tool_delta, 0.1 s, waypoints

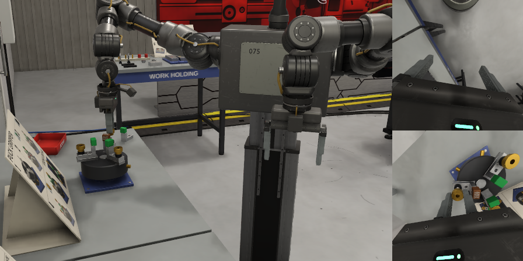R -295 486 1419, 0 100 0, 5 0 -100, 26. L 234 395 952, 0 100 0, 97 0 -25, 110. Base. Camera 651, 0 33 94, 100 -1 0

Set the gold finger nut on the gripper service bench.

R495498480500500501474 L500500500 B500500500
